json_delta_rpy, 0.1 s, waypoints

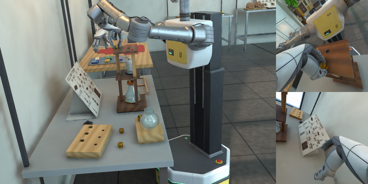R 441 -520 315, 0 0 -100, 92 39 0, 89, tips 10 -1 133, 26 104 135, 7 104 135, -11 44 71. L 479 -125 402, 0 0 -100, 99 15 0, 18, tips 16 -32 133, 26 -67 135, 6 -66 135, -11 -47 60. Base. Camera 1101 1451 727, -40 -85 -35, -89 45 -7

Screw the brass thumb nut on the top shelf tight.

{"right": {"position": {"x": 0.0, "y": 0.3, "z": 0.1}, "thumb": {"thumb_x": 0.2, "thumb_y": 0.0, "thumb_z": 0.0}, "index": {"index_x": 0.4, "index_y": 0.0, "index_z": 0.0}, "middle": {"middle_x": -0.1, "middle_y": 0.4, "middle_z": -0.1}, "ring": {"ring_x": 0.0, "ring_y": 0.0, "ring_z": 0.1}}, "left": {"position": {"x": 0.1, "y": -0.8, "z": 2.1}, "rotation": {"roll": 0.1, "pitch": 0.1, "yaw": 4.5}, "grip": 0.03, "thumb": {"thumb_x": 0.0, "thumb_y": -3.0, "thumb_z": 0.0}, "index": {"index_x": 0.0, "index_y": 2.0, "index_z": 0.0}, "middle": {"middle_x": 0.0, "middle_y": 1.0, "middle_z": 0.0}, "ring": {"ring_x": 0.0, "ring_y": -0.1, "ring_z": 0.0}}, "base": {"forward": 0.1, "left": -0.6, "turn_left": 0.0}}
